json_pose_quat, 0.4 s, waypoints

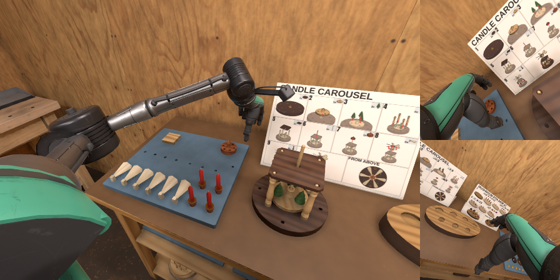R 382 -415 332, 25 0 -97, 97 0 25, 96, tips 15 -12 123, 21 106 124, 4 106 125, -13 107 122, -28 104 102. L 582 260 183, 3 4 -100, -99 -14 -3, 78, tips 15 0 125, 24 -94 126, 6 -94 125, -10 -40 66, -21 -39 60. Base. Head 36 32. Camera 108 53 508, 64 50 -58, 59 -80 -5
{"right": {"position": [0.382, -0.415, 0.332], "rotation": [0.092, 0.700, 0.702, 0.090], "gripper": 0.096, "thumb": [0.015, -0.012, 0.123], "index": [0.021, 0.106, 0.124], "middle": [0.004, 0.106, 0.125], "ring": [-0.013, 0.107, 0.122], "little": [-0.028, 0.104, 0.102]}, "left": {"position": [0.582, 0.260, 0.183], "rotation": [0.022, -0.753, 0.657, 0.002], "gripper": 0.078, "thumb": [0.015, 0.000, 0.125], "index": [0.024, -0.094, 0.126], "middle": [0.006, -0.094, 0.125], "ring": [-0.010, -0.040, 0.066], "little": [-0.021, -0.039, 0.060]}, "base": [0.000, 0.000, 0.000], "head": [0.636, 0.557]}

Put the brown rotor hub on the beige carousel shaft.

{"left": {"position": [0.623, 0.370, 0.073], "rotation": [0.005, -0.756, 0.655, -0.001], "gripper": 0.079, "index": [0.023, -0.094, 0.126], "ring": [-0.010, -0.040, 0.067]}}
